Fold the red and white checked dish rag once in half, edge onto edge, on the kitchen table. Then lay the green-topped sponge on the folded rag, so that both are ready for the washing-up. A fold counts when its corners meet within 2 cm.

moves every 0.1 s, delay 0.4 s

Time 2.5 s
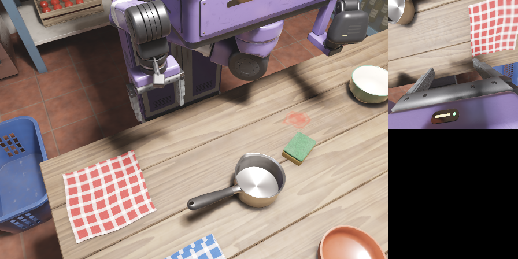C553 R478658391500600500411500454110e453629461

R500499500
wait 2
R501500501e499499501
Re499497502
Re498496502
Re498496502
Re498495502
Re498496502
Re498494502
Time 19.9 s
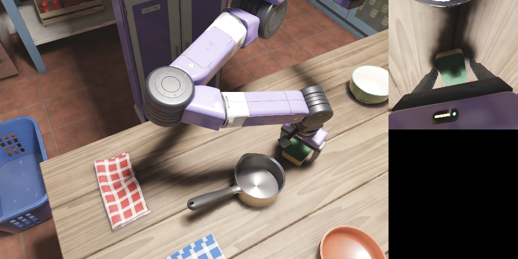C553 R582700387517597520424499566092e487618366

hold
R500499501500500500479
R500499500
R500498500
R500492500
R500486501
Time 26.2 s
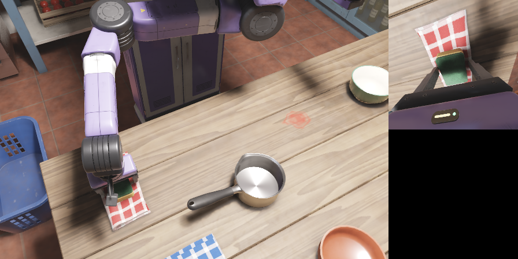C553 R447697355490597524409500459085e451613422

R503477495
R503472495
R503466496
R503463496e503479498
R503465497e503480498
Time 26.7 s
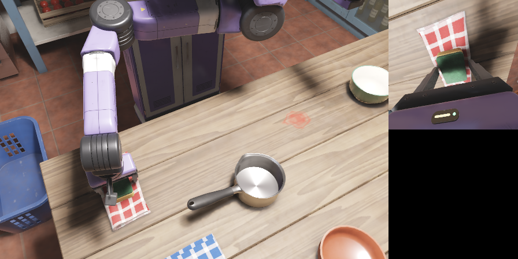C553 R448693354490597524409500459085e451610421

R502469498e503483498
R501475498e503485499
R501481499e502491499
R501489500e501496500
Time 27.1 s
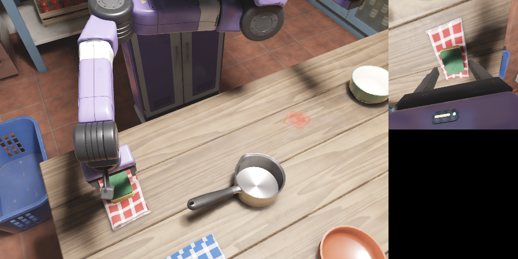C553 R449679352489597524409500459085e452602420

hold
hold
hold
hold
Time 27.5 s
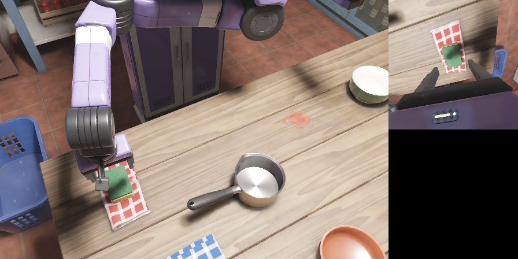C553 R449670351490597524409500459085e453598420

hold
hold
hold
hold
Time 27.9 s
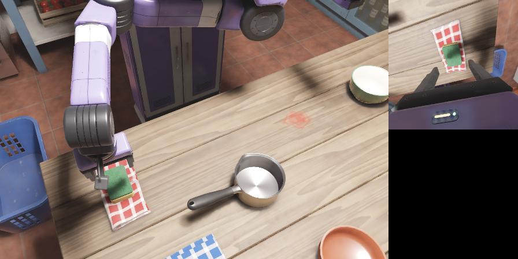C553 R449669351490597524409500459085e453597420

hold
hold
hold
hold
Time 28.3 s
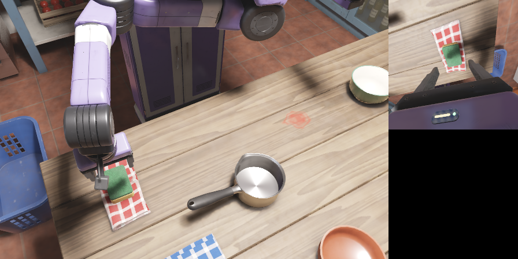C553 R449669351490597524409500459085e453598420

done
